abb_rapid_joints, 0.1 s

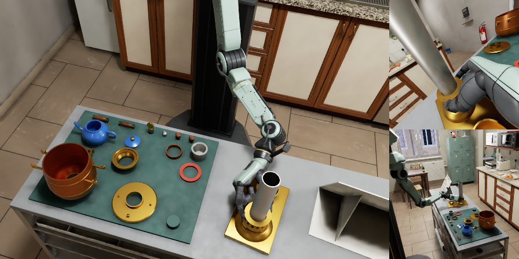R joints -40 21 70 -58 -53 138, 716 350 83, 71 47 -52, 56 -83 1, 43, tips 17 13 149, 19 96 150, 8 54 76, -14 51 67. Torso joints 691. Base. Camera 1274 299 1093, -61 -18 -77, -33 94 4
MoveAbsJ [-40.5,20.6,70.2,-58.2,-52.9,138.1], vmax, fine, tool0;
g_MoveTo 42.7;
Set_thumb [17.2,13.4,148.5];
Set_index [18.8,96.2,149.8];
Set_middle [7.8,54.3,75.5];
Set_ring [-13.9,51.3,67.4];
Set_torso [690.9];
Set_base [0.0,0.0,0.0];

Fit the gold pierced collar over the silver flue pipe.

MoveAbsJ [-40.4,20.5,70.0,-58.4,-52.6,138.4], vmax, fine, tool0;
g_MoveTo 27.9;
Set_thumb [19.2,29.4,147.5];
Set_index [20.8,80.8,148.1];
Set_middle [7.9,53.9,75.8];
Set_ring [-13.9,51.3,67.3];
Set_base [0.1,0.0,0.0];
